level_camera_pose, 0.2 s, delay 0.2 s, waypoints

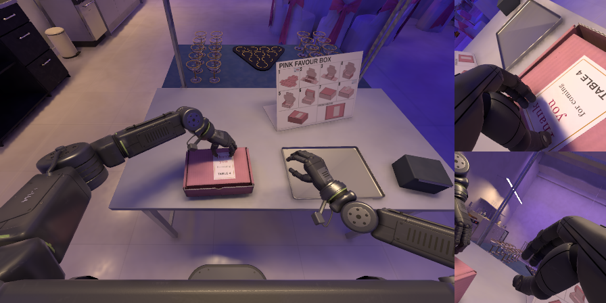R 193 456 292, -44 64 63, -19 -75 63, 21, tips 13 22 104, 18 56 105, 3 56 105, -10 56 102, -23 58 92. L -15 541 394, 2 100 0, -100 2 -6, 40, tips 13 -13 104, 17 -66 105, 4 -66 105, -11 -66 102, -23 -68 91. Base. Head 0 53. Camera 1415, 0 80 60, 100 0 0
R548614323456564563481425563021t500500500i500500500m500500500r500500500l500500500 L496635348502600500400502494040t500500500i500500500m500500500r500500500l500500500 B500500500 E500500

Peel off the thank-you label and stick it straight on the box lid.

R548614323456564563482425563021 L496634348502600500400502494040t500501501l499501500
